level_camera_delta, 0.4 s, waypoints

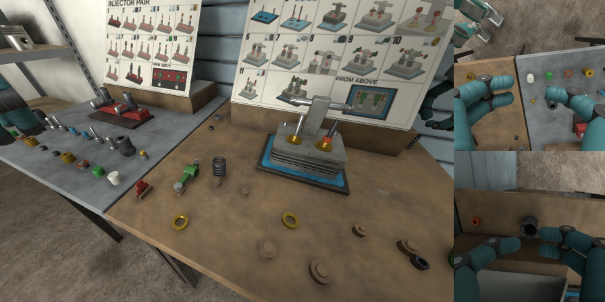R 477 179 317, 2 100 5, -27 5 -96, 20, tips 0 -19 129, 12 18 130, -12 18 130. L -251 99 153, 0 100 0, -84 0 54, 36, tips 0 27 129, 12 -25 131, -12 -26 131. Base. Head -17 40. Camera 251, 0 64 77, 100 0 0

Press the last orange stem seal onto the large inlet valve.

R527520577501501500501t500500500i500500500m500500500 L500500500500500500501t500500500i500500500m500500500 B500500500 E501500
